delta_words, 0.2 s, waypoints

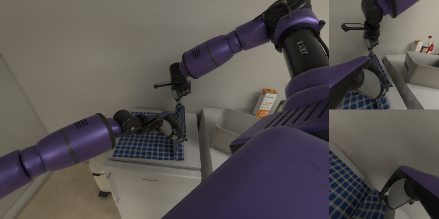R 115 583 917, 21 98 2, 4 -2 100, 0, tips 27 68 217, 29 93 218, 11 79 110, -17 75 98, -38 73 89. L 90 584 579, 67 74 -10, -16 2 -99, 0, tips 28 -76 214, 28 -101 219, 12 -79 109, -18 -75 98, -39 -73 89. Head -38 34. Camera 727, 0 57 82, 100 -1 0

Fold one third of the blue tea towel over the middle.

R right 21 up 11 near 2 cw 1t502528489i505476489m500500500r500500500l501500501 L right 19 up 13 near 2 tipaway 1t502481492i505530488m500500500r499500500l501500500 E500499
